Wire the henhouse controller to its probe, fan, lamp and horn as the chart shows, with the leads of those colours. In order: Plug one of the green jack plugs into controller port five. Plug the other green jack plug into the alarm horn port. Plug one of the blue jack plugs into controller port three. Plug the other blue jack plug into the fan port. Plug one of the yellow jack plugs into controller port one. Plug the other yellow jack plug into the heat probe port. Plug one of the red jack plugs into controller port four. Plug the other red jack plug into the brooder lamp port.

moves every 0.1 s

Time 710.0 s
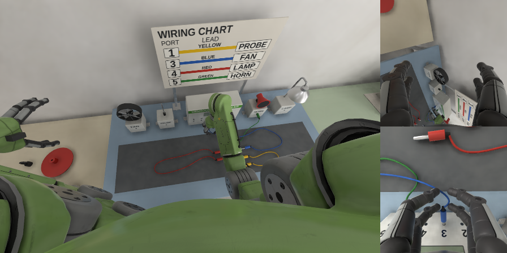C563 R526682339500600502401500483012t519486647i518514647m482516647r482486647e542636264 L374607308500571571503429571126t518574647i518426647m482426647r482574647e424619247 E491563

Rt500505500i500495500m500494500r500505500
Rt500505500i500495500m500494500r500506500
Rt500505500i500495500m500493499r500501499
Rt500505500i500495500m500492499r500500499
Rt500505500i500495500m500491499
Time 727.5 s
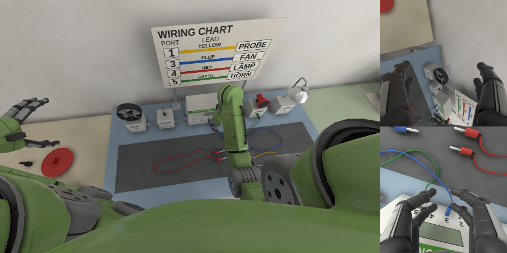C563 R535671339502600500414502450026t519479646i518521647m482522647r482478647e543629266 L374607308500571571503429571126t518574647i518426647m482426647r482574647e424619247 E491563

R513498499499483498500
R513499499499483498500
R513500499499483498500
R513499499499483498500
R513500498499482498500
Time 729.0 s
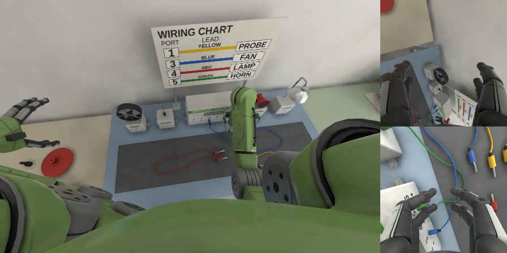C563 R554673340512599501491502400026t519479646i518521647m482522647r482478647e544625263 L374607308500571571503429571126t518574647i518426647m482426647r482574647e424619247 E491563

R510505500500486498500
R509506499500486498500
R508506500499487499500
R506507500499488499500
R506508501500489499500
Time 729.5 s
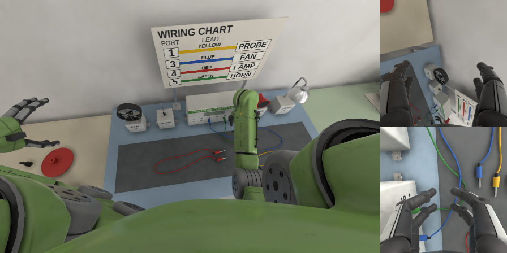C563 R558676341514599503516500401026t519479646i518521647m482522647r482478647e544626263 L374607308500571571503429571126t518574647i518426647m482426647r482574647e424619247 E491563

R504509500500490499500
R503508500500491499500
R502506499500494499500
hold
R500500500500499500500
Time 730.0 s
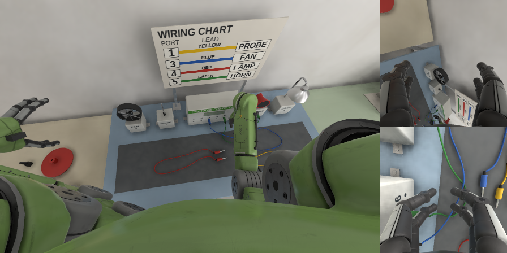C563 R560680341515599504528500404026t519479646i518521647m482522647r482478647e544627262 L374607308500571571503429571126t518574647i518426647m482426647r482574647e424619247 E491563

hold
hold
B495496500
B485488500
B473479500
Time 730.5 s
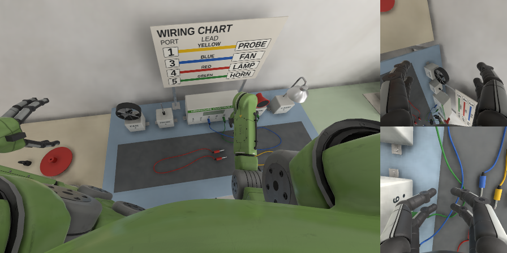C563 R561680340515599503529499404026t519479646i518521647m482522647r482478647e547627260 L375608308500571570503430571126t518574647i518426647m482426647r482574647e426619245 E491563

B464473500
B460470500
R503499497 B462471501
B469476501
B481485500
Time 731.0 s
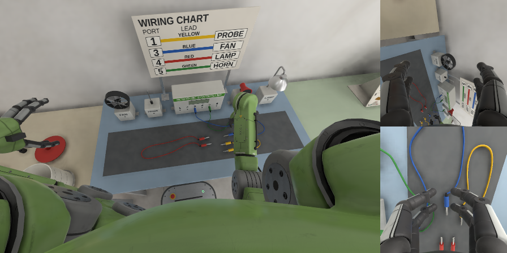C563 R558680342514599505528500404026t519479646i518521647m482522647r482478647e542627265 L373606309499570571504429570126t518574647i518426647m482426647r482574647e422619250 E491563

hold
hold
hold
hold
hold
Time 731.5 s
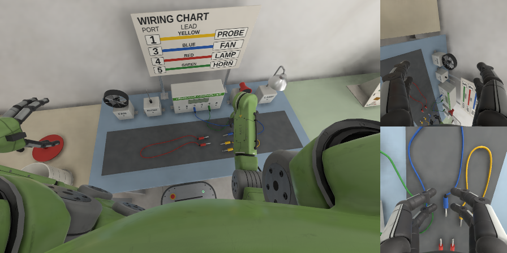C563 R560680340515599504528499404026t519479646i518521647m482522647r482478647e546627260 L375608308500571570503430571126t518574647i518426647m482426647r482574647e426619245 E491563

hold
hold
hold
hold
hold
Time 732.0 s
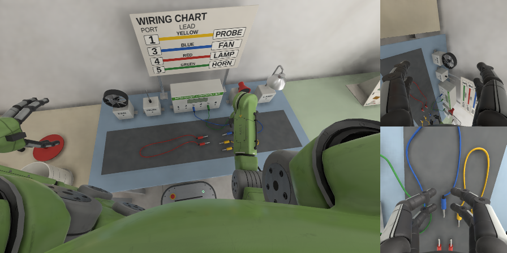C563 R559680341514599504528500404026t519479646i518521647m482522647r482478647e544627262 L374607308500571571503429571126t518574647i518426647m482426647r482574647e424619247 E491563

R499503499
R499507498
R499511498
R498513499
R498514500
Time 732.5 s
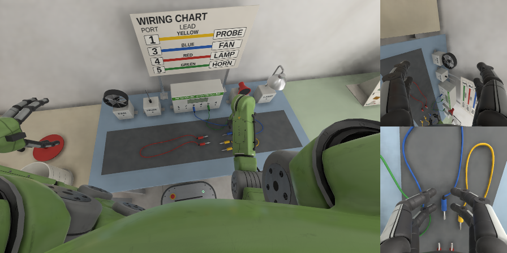C563 R559684341515599504528499404026t519479646i518521647m482522647r482478647e544628262 L374607308500571571503429571126t518574647i518426647m482426647r482574647e424619247 E491563

R498515500500499500500
R499513499
R499511499
R500505499
hold
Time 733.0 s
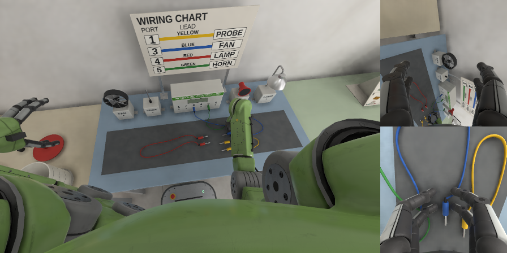C563 R558690341515599504529499404026t519479646i518521647m482522647r482479646e544630262 L374607308500571571503429571126t518574647i518426647m482426647r482574647e424619247 E491563

R501502498
hold
Rt500502500i500497500m500497500r500502500
Rt500508500i500495500m500492500r500508500
Rt500510500i500495500m500490500r500510500
Rt500504500i500494500m500494500r500505500
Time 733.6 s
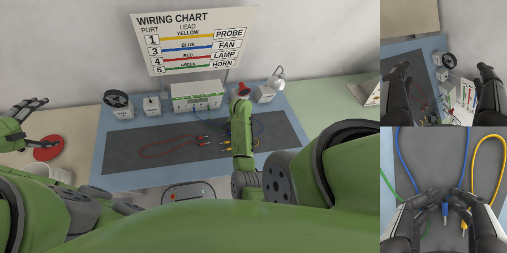C563 R558690341514599504529499404016t519485646i518518647m482520647r482483647e544630262 L374607308500571571503429571126t518574647i518426647m482426647r482574647e424619247 E491563

Rt500504500i500494500m500493499r500505500
Ri500495500m500493499r500503500
hold
hold
Rm500493499
